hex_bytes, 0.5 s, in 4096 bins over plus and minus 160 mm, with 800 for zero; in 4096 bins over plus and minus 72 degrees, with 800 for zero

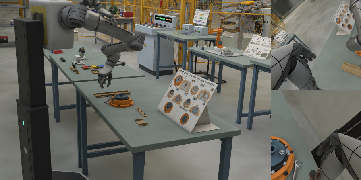R -194 641 2254, -6 100 -4, -50 -6 -86, 29, tips 14 20 123, 16 82 124, 7 47 80, -11 43 71. L -209 277 2589, 0 100 0, -98 0 22, 104, tips 9 10 133, 25 -112 135, 6 -113 135, -11 -113 131. Base. Camera 743, 0 28 96, 100 -2 0

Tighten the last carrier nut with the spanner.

7ED6DC7FE82F7F3A3EDAE8118307FF81879D802800800800800800800800800800800800800000800800800800800800800800800800800800800800800
